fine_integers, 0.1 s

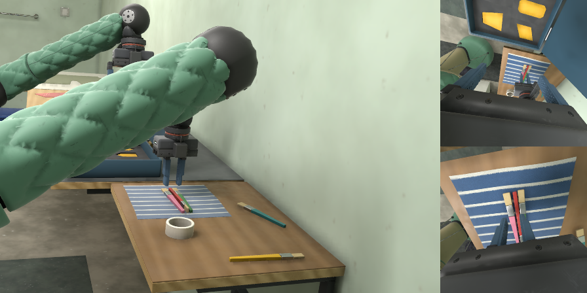R 673 357 47, -1 0 -100, 100 1 -1, 26. L 597 537 252, -2 -21 -98, 100 -9 0, 110. Camera 216 -846 476, 43 87 -24, 90 -41 11
67330,35653,4745,-22135,-22279,103,2555,59662,53689,25185,22076,20203,-2379,11000

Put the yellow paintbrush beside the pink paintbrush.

68585,32320,5783,-20729,-23591,122,2586,59662,53641,25216,22084,20204,-2378,11000
